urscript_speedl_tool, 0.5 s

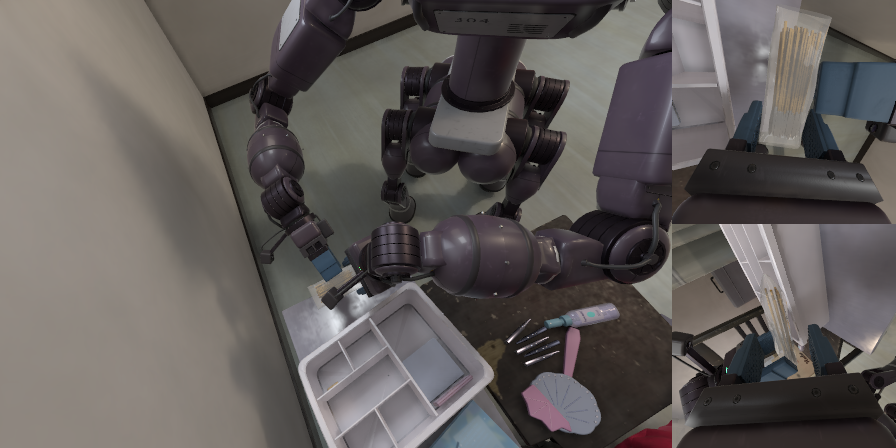R -98 578 241, 49 52 -70, -15 84 52, 56. L -40 580 227, -38 91 17, -41 -33 85, 51. Camera 1217, -13 85 51, 99 15 0

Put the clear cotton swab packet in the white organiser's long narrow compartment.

speedl(in_tool([0.000, -0.002, 0.011, 0.01, 0.01, -0.01]), a=5) # right
rq_move(206) # right
speedl(in_tool([0.000, 0.000, 0.000, 0.00, 0.00, 0.00]), a=5) # left
rq_move(130) # left
